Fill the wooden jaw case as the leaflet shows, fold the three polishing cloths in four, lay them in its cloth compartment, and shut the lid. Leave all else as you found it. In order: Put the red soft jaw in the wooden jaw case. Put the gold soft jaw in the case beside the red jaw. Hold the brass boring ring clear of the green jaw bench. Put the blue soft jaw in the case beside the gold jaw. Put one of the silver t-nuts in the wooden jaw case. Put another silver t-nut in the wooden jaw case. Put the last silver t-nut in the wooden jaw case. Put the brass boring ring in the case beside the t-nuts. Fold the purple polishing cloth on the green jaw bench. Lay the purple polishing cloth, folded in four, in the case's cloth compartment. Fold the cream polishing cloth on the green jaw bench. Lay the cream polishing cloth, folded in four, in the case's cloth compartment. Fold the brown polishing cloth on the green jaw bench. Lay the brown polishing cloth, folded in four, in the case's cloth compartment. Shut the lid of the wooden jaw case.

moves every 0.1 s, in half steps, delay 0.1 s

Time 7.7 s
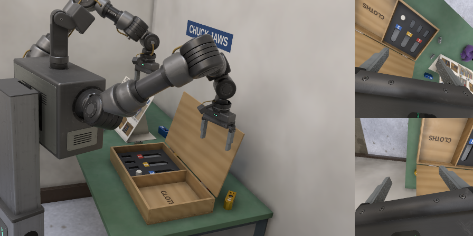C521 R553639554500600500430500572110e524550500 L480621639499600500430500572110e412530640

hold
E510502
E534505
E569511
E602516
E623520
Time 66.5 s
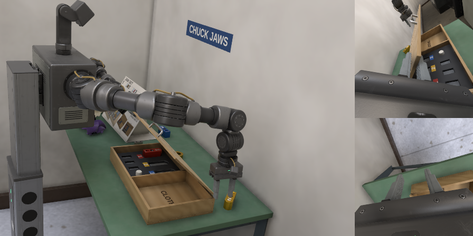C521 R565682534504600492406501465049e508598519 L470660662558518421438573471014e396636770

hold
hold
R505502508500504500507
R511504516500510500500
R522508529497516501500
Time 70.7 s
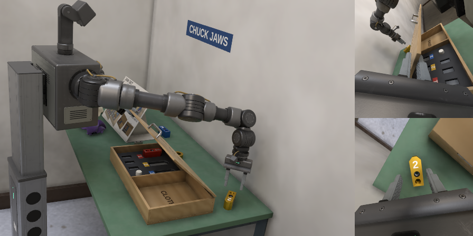C521 R585700581495599484404500528056e529618585 L469660663559518421438573470014e393638770

R491498472500504500500 L504500488500504500500 B501500509
R491500474500504500500 L504500488 B502500509
R491500471500504500500 L503498490500504500500 B502500508
R492500474500504500500 L503498490 B502500507
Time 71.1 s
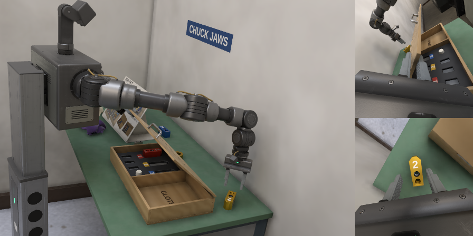C521 R584699582495599484404500528056e531616580 L469660663559518421438573471014e392638769

R493500472500504500500 L503498490500504500500 B501500507
R493498475 L504500488 B501500507
R494500478500502500500 L503500490 B501500507
R494500478500504500500 L503500490498502499500 B501500506
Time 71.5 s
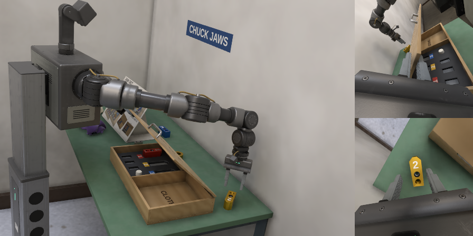C521 R584699581495599484404500528056e533615576 L469660663559518421438573471014e391638769

R495500481 L503498490 B501500505
R495500481 L503498492500504500500 B501500504
R495500484500502500500 L503498492 B501500503
R497502485 L503498492 B501500502
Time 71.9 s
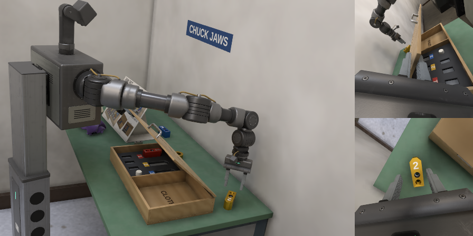C521 R584699581495599484404500528056e533614573 L469660663559518421438573471014e391638768

R497500488500502500500 L503500492
R497500490 L502500494498500499500 B500500501
R498500493
R498500493500502500500 L502500497
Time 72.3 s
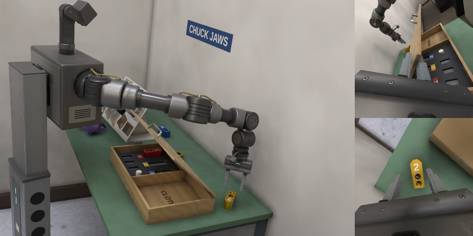C521 R584699579495599484404500528056e533614571 L469660663558518421438573471014e392638768

L501498498500500500500
L501498498
hold
hold
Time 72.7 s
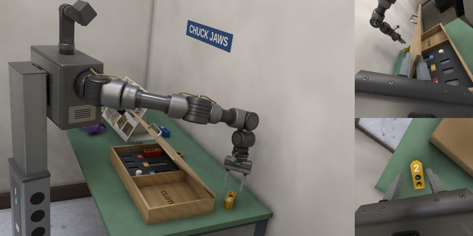C521 R584699579495599484404500529056e533614570 L469660662558518421438573471014e392638768

R499504504 L500500500
R501512508500502500500
R500522516500504500500e501508521
R501532521500506500500e504510531
R500538523499506502500e502514540
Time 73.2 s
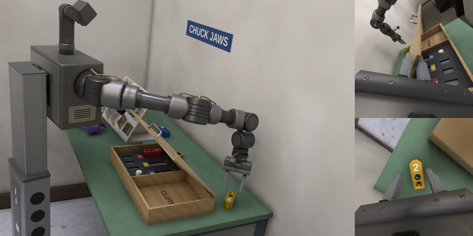C521 R584701580495599484405500531056e534615572 L469660662558518421438573471014e392639768

R500544520497506500500e499522540
R500544513e498530532
R499546507500502500500
R502544501
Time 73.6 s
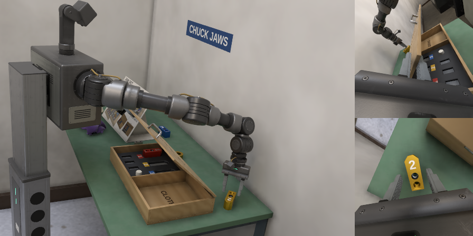C521 R584710584494598483406500534056e534621580 L469660662558518421438573471014e392639768

R502538501
R501528498
R500520500
hold
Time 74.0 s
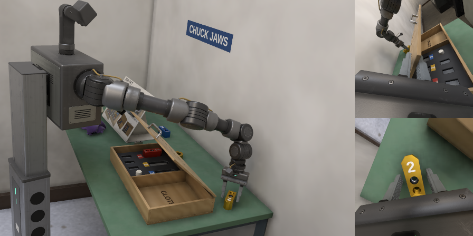C521 R584717584494598484406499534056e533626584 L469660662558518421438573471014e392639768

R500504500
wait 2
R500500500500500500460
R500500500500500500460
R500500500500500500460
